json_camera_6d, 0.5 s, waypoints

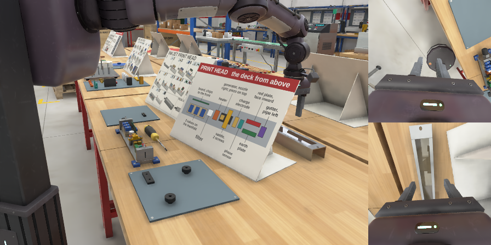R 359 -27 1006, 0 94 34, -92 13 -37, 74. L -507 -177 1208, 1 94 34, 96 9 -26, 36. Base. Camera 1329, 0 -94 -34
{"right": {"position": [0.359, -0.027, 1.006], "rotation": [0.396, 0.313, -0.863, -0.918, 0.133, -0.373], "gripper": 0.074}, "left": {"position": [-0.507, -0.177, 1.208], "rotation": [0.272, -0.329, 0.905, 0.962, 0.087, -0.258], "gripper": 0.036}, "base": [0.000, 0.000, 0.000]}

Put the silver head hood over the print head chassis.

{"right": {"position": [0.390, 0.015, 0.980], "rotation": [0.390, 0.311, -0.867, -0.921, 0.137, -0.365], "gripper": 0.074}, "left": {"position": [-0.507, -0.176, 1.209], "rotation": [0.272, -0.328, 0.905, 0.962, 0.086, -0.258], "gripper": 0.036}, "base": [0.000, 0.000, 0.000]}
